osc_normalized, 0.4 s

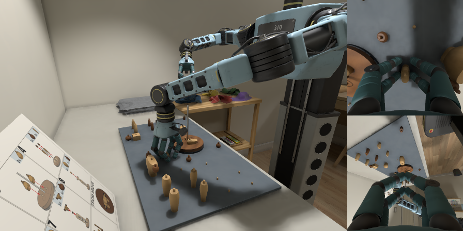R 382 -264 1005, 16 65 -74, -97 24 0, 0, tips 19 -5 129, 19 5 130, -19 5 130, -19 -5 130. L 546 105 807, -2 3 -100, 84 54 0, 14, tips 19 17 130, 19 -14 129, -19 -17 130, -19 18 130. Base. Camera 634 685 1165, -18 -93 -34, -98 19 -2

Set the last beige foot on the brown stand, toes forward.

[0.000, 0.000, 0.000, 0.000, 0.000, 0.000, 1.00, 0.000, 0.000, 0.000, 0.000, 0.000, 0.000, 0.000, 0.000, 0.000, 0.000, 0.000, 0.000, 0.000, 0.000, 0.000, 0.000, 0.000, 0.000, 0.45, 0.000, 0.006, -0.002, 0.000, -0.006, 0.002, 0.000, -0.007, -0.001, 0.000, 0.026, -0.001, 0.000, 0.000, 0.000]
